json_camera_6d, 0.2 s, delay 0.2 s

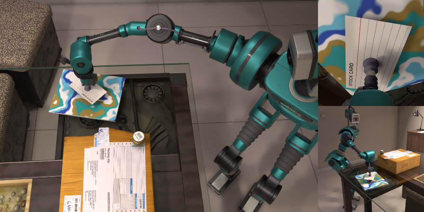R -267 -65 1352, -4 53 85, 32 -80 51, 0. Camera 1158, 4 -53 -85
{"arm": {"position": [-0.267, -0.065, 1.352], "rotation": [-0.948, -0.289, 0.134, 0.316, -0.798, 0.513], "gripper": 0.000}}

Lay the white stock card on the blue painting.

{"arm": {"position": [-0.271, -0.050, 1.379], "rotation": [-0.947, -0.292, 0.135, 0.319, -0.795, 0.515], "gripper": 0.000}}
